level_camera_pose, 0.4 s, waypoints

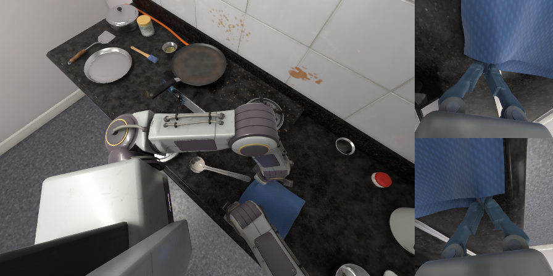R 98 701 -45, 0 100 0, -66 1 -75, 3. L 220 700 95, 0 100 0, -66 0 -75, 2. Base. Camera 740, 0 93 36, 100 0 0
R524675239500600500434501425003 L555675274500600500434500425002 B500500500

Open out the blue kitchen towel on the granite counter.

R524670239500600500434500425006 L555670274500600500434500425000
